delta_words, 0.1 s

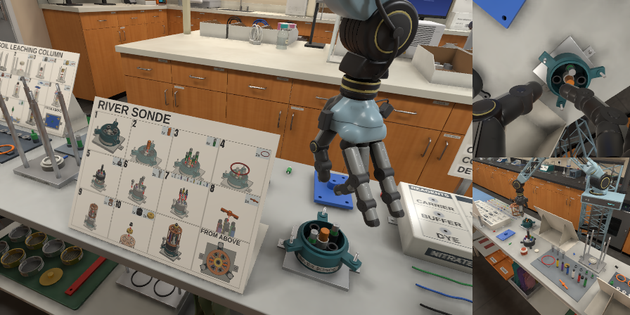R 214 312 454, 0 100 0, 40 -1 -92, 22, tips 0 -24 176, 30 122 160, 0 21 178, -30 124 158. Base. Camera 480, 3 51 86, 100 -6 0

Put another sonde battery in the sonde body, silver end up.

R right 5 up 26 away 44 ccw 1t500500500i500504496m500500500r500501500
